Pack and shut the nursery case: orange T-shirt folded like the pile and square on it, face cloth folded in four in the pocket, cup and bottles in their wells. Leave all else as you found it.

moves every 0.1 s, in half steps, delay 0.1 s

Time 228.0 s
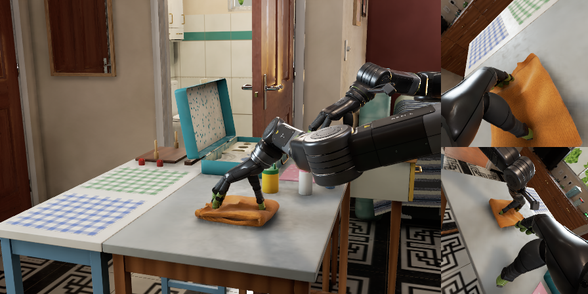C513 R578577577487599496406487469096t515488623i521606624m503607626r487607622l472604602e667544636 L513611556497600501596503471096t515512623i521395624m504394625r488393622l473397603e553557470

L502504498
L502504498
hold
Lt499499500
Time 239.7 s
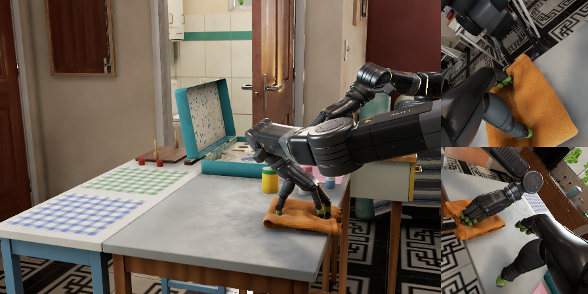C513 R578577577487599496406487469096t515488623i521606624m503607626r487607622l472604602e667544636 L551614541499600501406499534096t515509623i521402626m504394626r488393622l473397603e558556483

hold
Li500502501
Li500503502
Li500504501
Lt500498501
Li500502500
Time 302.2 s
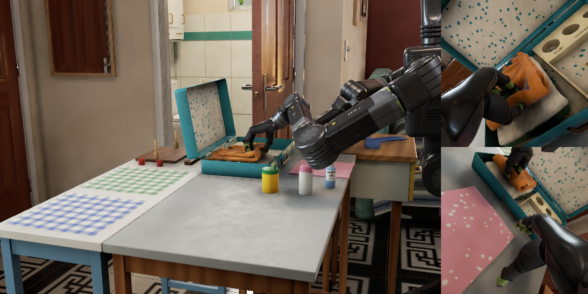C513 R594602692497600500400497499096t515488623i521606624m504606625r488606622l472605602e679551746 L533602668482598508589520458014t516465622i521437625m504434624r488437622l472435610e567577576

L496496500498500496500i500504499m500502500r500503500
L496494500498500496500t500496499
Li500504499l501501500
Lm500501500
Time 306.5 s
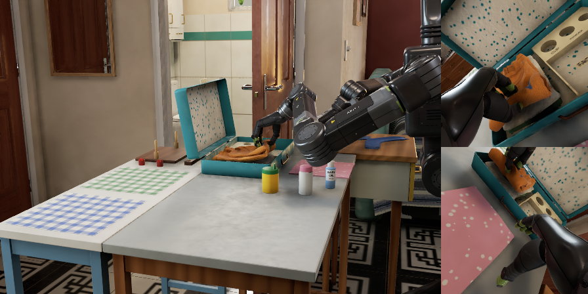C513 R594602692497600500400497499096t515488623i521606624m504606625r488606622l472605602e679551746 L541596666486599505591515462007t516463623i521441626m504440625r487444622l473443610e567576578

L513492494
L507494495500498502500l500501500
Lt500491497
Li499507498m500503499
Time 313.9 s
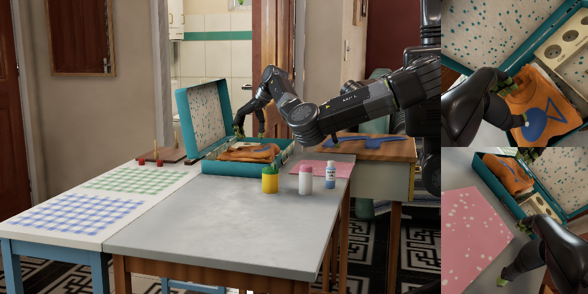C513 R594602692497600500400497499096t515488623i521606624m504606625r488606622l472605602e678551746 L528587669504600495586494449052t515487624i521419625m504419625r488419622l472417609e562564585

L496498498498532504500t500504500i500496500m500496500r500496500l501497500
L496500500499534506500t500502500i500498500m500498500r500498500l500498500
L496502500499536506500t500506500i500495500m500495500r500495500l500496500
L494502499499538506500t500502500i500498500m500498500r500498500l500498500
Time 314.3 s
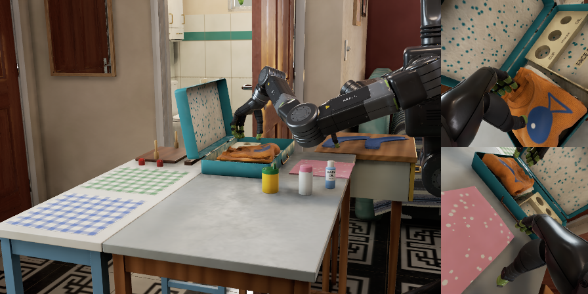C513 R594602692497600500400497499096t515488623i521606624m504606625r488606622l472605602e678551746 L526588669499600493571496430059t515490624i521416626m504416625r488415622l472413609e561564583

L496502498499538506500t500506500i500494500m500494500r500494500l501498500
L496502498499540506500t501502500i500498500m500498500r500498500l500498500
L498504498499540506500t501506500i500494500m500494500r500494500l500495499
L496504498501540506500t500503500i500498500m500498500r500498500l500497499e494494485
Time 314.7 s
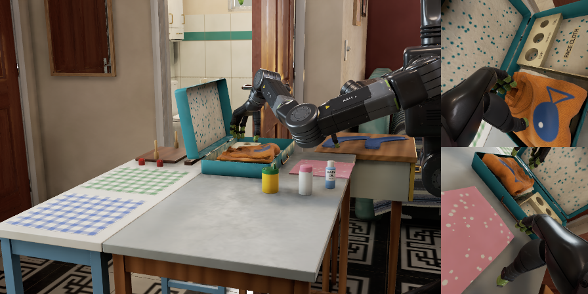C513 R594602692497600500400497499096t515488623i521606624m504606625r488606622l472605602e679551746 L525589670492599493549498413068t515495624i521411626m504411625r487411622l472409609e560563580

L496504498501538506500t500506500i500495500m500495500r500495500l500495498
L496506496501538506500t500503500i500498500m500498500r500498500l500498499
L496506498501538506500t500504500i500496500m500495500r500496500l500496498
L496506498501538506500m500497500r500497500l500497499
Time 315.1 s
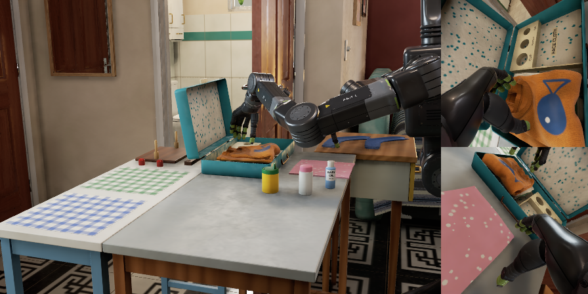C513 R594602692497600500400497499096t515488623i521606624m504606625r488606622l472605602e679551746 L524590670487599496524499403078t515500624i521407626m504407625r487406622l473407608e559562578

L496504498501538506500t500503500i500497500m500496500r500496500l499495498
L498508498501538506500t500503500i500497500r500497500
L498508498501538506500m500498500l500498499
L498508498501538506500t500502500i500498500m500498500r500498500l500498499
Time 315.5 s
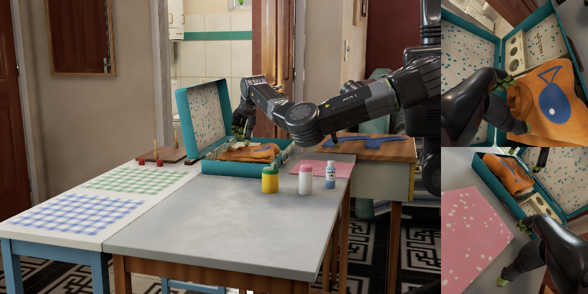C513 R594602692497600500400497499096t515488623i521606624m504606625r488606622l472605602e679551746 L522592670482598500497500400086t515504624i521403626m504403625r487402622l472403606e559562578

L498506498501536506500r500499500
L498508498501532506500r500499500
L498508498500526504500
L498508498502520504500
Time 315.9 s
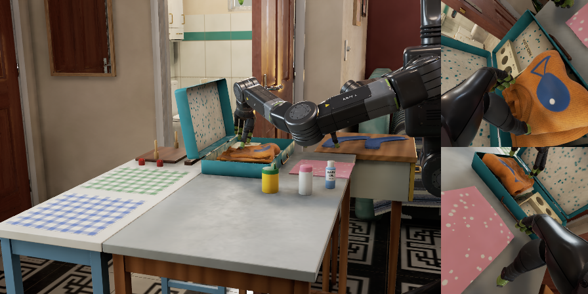C513 R594602692497600500400497499096t515488623i521606624m504606625r488606622l472605602e679551746 L522594671479598505475500403088t515505624i521402626m504402625r487401622l472401605e559562580

L498508498502514504500
L500510498500510502500
L500512496500506502500
L500512496500504502500
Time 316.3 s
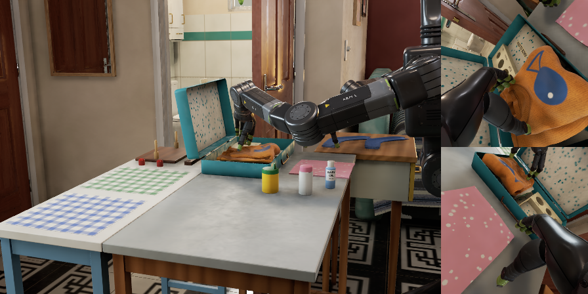C513 R594602692497600500400497499096t515488623i521606624m504606625r488606622l472605602e679551746 L521596671478597507467500406088t515505624i521402626m504402625r487401622l472401605e560562580

L500512498
L500510498
L500512498500502502500
L498510498
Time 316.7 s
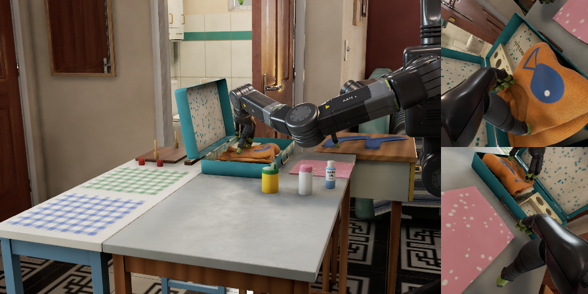C513 R594602692497600500400497499096t515488623i521606624m504606625r488606622l472605602e679551746 L521599671477597508466500406088t515505624i521402626m504402625r487401622l472401605e560563580

L500506498
hold
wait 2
L498496500502498500500
L496496500i499500500
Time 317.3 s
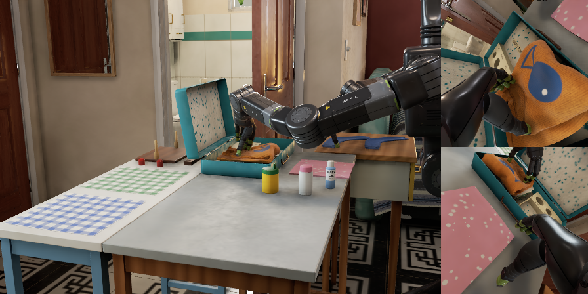C513 R594602692497600500400497499096t515488623i521606624m504606625r488606622l472605602e679551746 L521600671476597508465499406088t515505624i521402626m504402625r487401622l472401605e560564580

L494496501
L492498501
L490498503
L490500501t500501500i500499500m500499500r500499500l500499500
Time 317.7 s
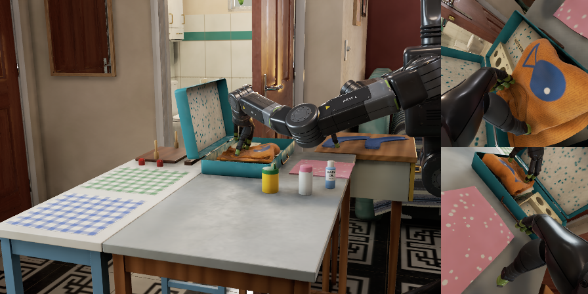C513 R594602692497600500400497499096t515488623i521606624m504606625r488606622l472605602e679551746 L519600671477597509466500406088t515505624i521402626m504402625r487401622l472401605e560563582

L490498503
L490500503
L489498505
L488500503m500499500r500499500
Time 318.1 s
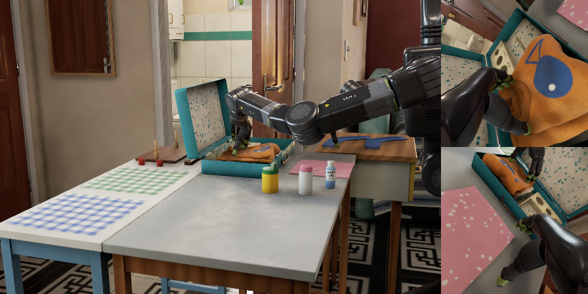C513 R594602692497600500400497499096t515488623i521606624m504606625r488606622l472605602e679551746 L517600673477597509466500406090t515506624i521401626m504401625r487400622l472402606e561562585

L488500501l500498499
L490500501t500501500i500499500
L490498501500500500500
L490498503i501499500m500499500r500499500
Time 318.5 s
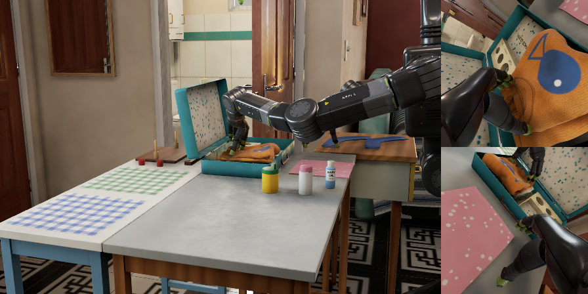C513 R594602692497600500400497499096t515488623i521606624m504606625r488606622l472605602e679551746 L515601673477597509466500406091t515506624i521400626m504400625r487400622l472401605e561560586

L490498503
L491498505l500499499
L490496503
L492496503i499500500
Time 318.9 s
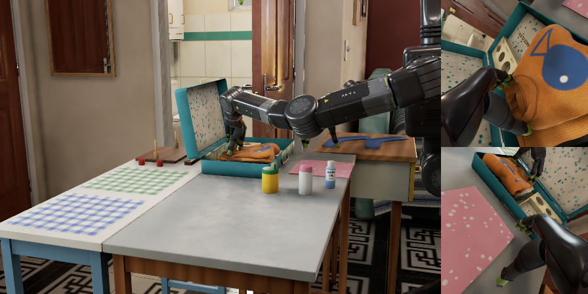C513 R594602692497600500400497499096t515488623i521606624m504606625r488606622l472605602e679551746 L512601675477597508466500406093t515507624i522399626m504399625r487399622l473401605e561558590

L494498503
L496500502
hold
Ll499496498
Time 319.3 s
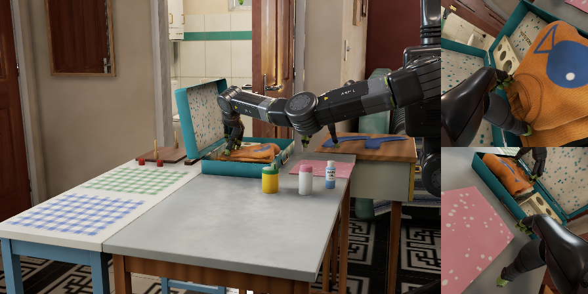C513 R594602692497600500400497499096t515488623i521606624m504606625r488606622l472605602e679551746 L511601676477597508466500406093t515507624i521399625m504399625r487399622l473403606e562557592

hold
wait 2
L500498498
hold
hold
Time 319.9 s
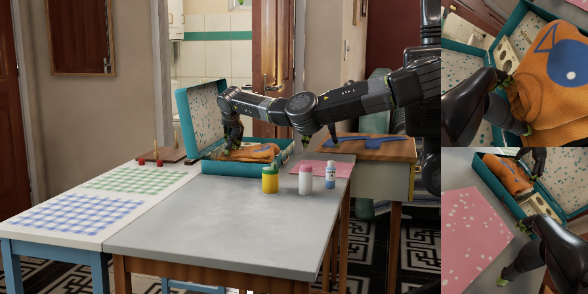C513 R594602692497600500400497499096t515488623i521606624m504606625r488606622l472605602e679551746 L510601676477597508466500406093t515507624i521399625m504399625r487399622l473401605e562556592

L502492498500500498500
L502486498l500498499
L506480497500500498500
L507480495500500498500t500499500r500502500l499500500
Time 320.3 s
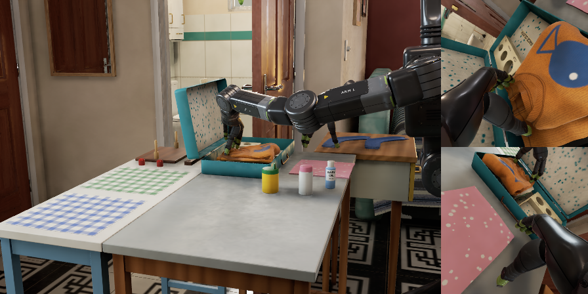C513 R594602692497600500400497499096t515488623i521606624m504606625r488606622l472605602e679551746 L511599676478597508466500406093t515507624i521399625m504399625r487399622l473400605e561555593

L509482495500500496500i500501500r500501500l499499500
L511484493498500496500t500499500i500502500m500501500l499500500
L517488492498500496500t500495501r500505500l500502501
L523494489498500496500t500499500m500502500r500501500l500501500
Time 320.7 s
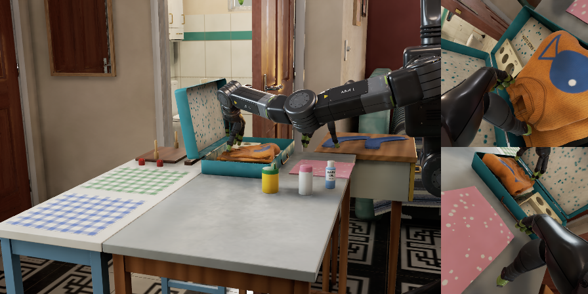C513 R594602692497600500400497499096t515488623i521606624m504606625r488606622l472605602e679551746 L513596675480598507466500406090t515505624i521401626m504400625r487401622l472401605e561555591

L529498489500500496500t500495501i500501500m500501500
L531496488500500496500t500501500
L523500489500500496500l500497499e496508480
L515504492500500496500
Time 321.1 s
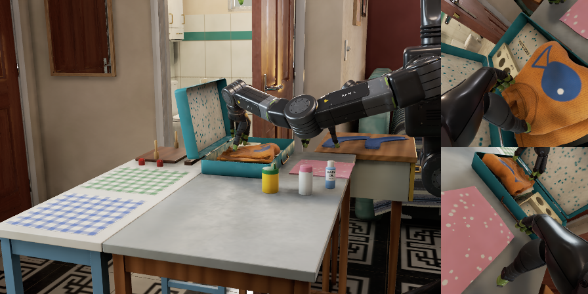C513 R594602692497600500400497499096t515488623i521606624m504606625r488606622l472605602e679551746 L519596673483598506466500406087t515504625i521402626m504401625r487401622l473404607e560559586

L509508493
L509512495500500498500
L506516495500500498500
L504518496
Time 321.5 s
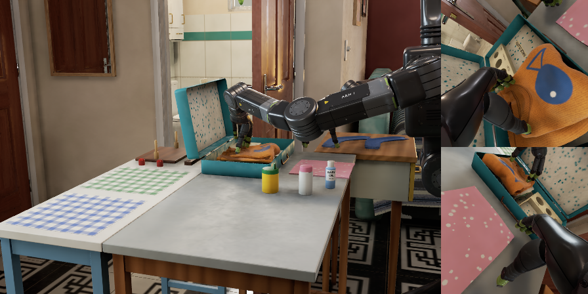C513 R594602692497600500400497499096t515488623i521606624m504606625r488606622l472605602e679551746 L520599672484599506466500406088t515505625i521402626m504401625r487401622l472401605e560560585

L502518496
L502516498
Li501500500
Li501500500
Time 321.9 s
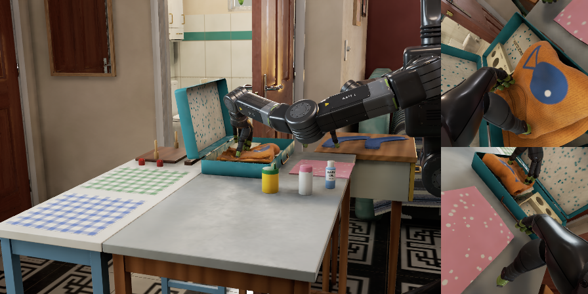C513 R594602692497600500400497499096t515488623i521606624m504606625r488606622l472605602e679551746 L520602672485599506466501406088t514505625i520402625m504401625r487401622l472401605e561561585

hold
L500506498t501500499
hold
hold
Lt501500500
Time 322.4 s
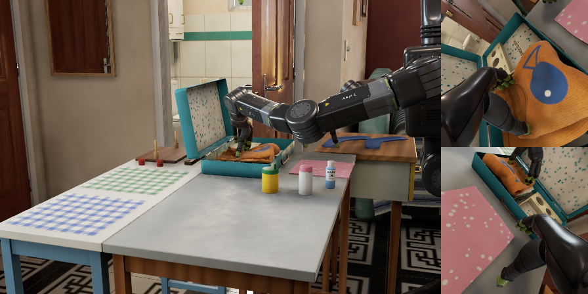C513 R594602692497600500400497499096t515488623i521606624m504606625r488606622l472605602e678551746 L520602672485599506466501406089t515505624i521401625m504401625r487401622l472401605e561561585

Li501500500m501501500
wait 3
L502504496t501499501
L502502496
hold
hold
L502500498
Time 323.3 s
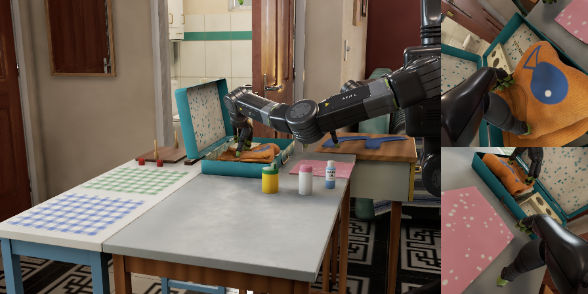C513 R594602692497600500400497499096t515488623i521606624m504606625r488606622l472605602e679551746 L520602672485599506466501406088t515505625i521402625m504401625r487401622l472401605e561561585

L500500498
L498500498
L496500498
L494500501
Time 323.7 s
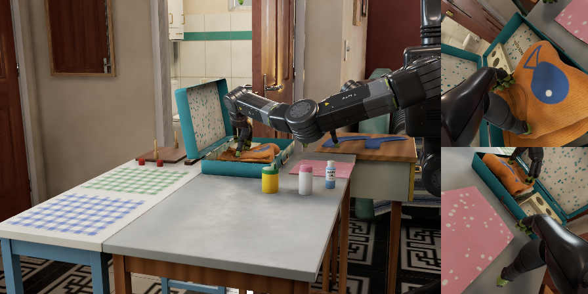C513 R594602692497600500400497499096t515488623i521606624m504606625r488606622l472605602e679551746 L520601672485599506466501406088t516505625i522401625m505402625r487401622l472401605e561561586

L492500501
L490500501
L488500501
L488500501
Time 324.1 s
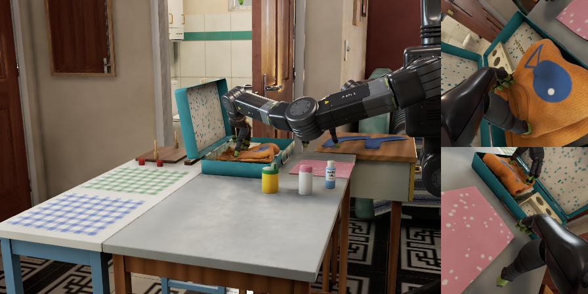C513 R594602692497600500400497499096t515488623i521606624m504606625r488606622l472605602e679551746 L518601673485599506466501406089t516505625i522401625m505402625r487401622l472401605e561559588

L490500501t499499499i499500500
L490500501
L490498501t498499499
L490498501t498500500i498501500
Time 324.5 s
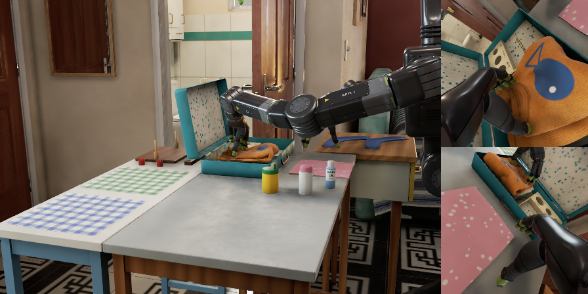C513 R594602692497600500400497499096t515488623i521606624m504606625r488606622l472605602e678551746 L516601674485599506466501406088t516504624i522401625m505402625r487401622l472401605e561558590

L492500501
hold
hold
Li500501501
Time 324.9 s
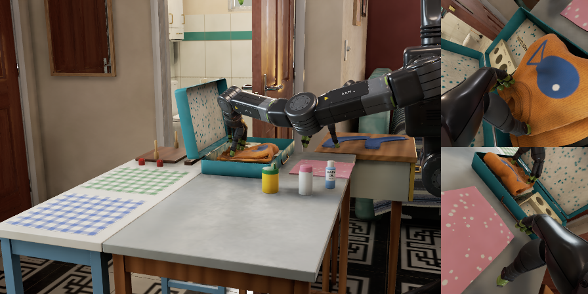C513 R594602692497600500400497499096t515488623i521606624m504606625r488606622l472605602e678551746 L515601674485599506466501406088t515505624i520401625m505402625r487401622l472401605e561557592

hold
hold
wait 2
Lt500500501
hold
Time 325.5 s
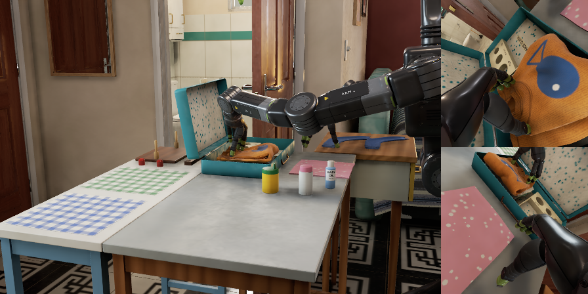C513 R594602692497600500400497499096t515488623i521606624m504606625r488606622l472605602e679551746 L515601674485599506466501406088t515505624i521402626m505402625r487401622l472401605e561557591

Li500500499
Li500499500r500502500
Lt500495501i500501501m499501500r500505500l500504502
Lt500490501i500504501m499503500
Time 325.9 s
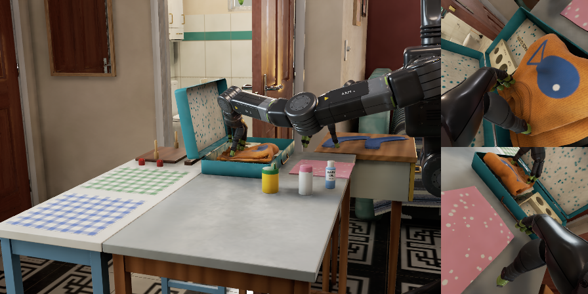C513 R594602692497600500400497499096t515488623i521606624m504606625r488606622l472605602e679551746 L515601674485599506466501406088t515504625i521401626m505402625r487402622l472401605e561557591

Lt500489501i500505501
Lm500502500
Li500504500m500502500r500501500
Lt500500499i500502500m500501500l500501500
